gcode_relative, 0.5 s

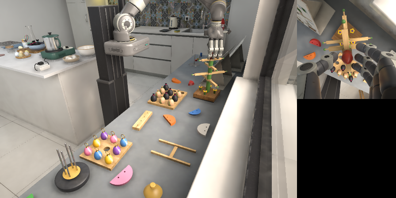R 590 214 1108, 0 0 -100, 52 -86 0, 42, tips 0 -34 176, 30 31 178, 0 31 178, -30 31 178. Base. Camera 840 -1044 1451, -45 76 -48, 87 49 -3

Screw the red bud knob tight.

G91 G1 X-0.7 Y-1.7 Z-0.8 A0.1 B0.0 C48.8 S41.9
